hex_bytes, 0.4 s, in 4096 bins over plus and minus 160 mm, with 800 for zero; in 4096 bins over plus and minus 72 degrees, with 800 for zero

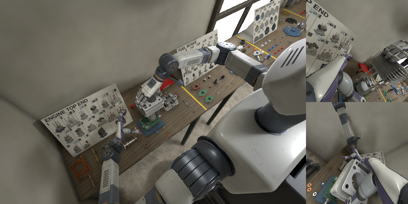R -16 660 426, -5 100 -3, -80 -6 -60, 96, tips 15 -17 121, 21 115 118, 4 112 124, -12 113 119, -28 103 103. L -106 765 365, 79 21 57, 59 0 -81, 96, tips 15 36 106, 21 -130 107, 4 -130 108, -13 -131 105, -31 -125 83. Base. Camera 950, 0 84 54, 100 0 0

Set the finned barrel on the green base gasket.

81280482A80C7F47FF000800800800800800800800800800800800800800800800800800800800800800000800800800800800800800800800800800800800800800800800800
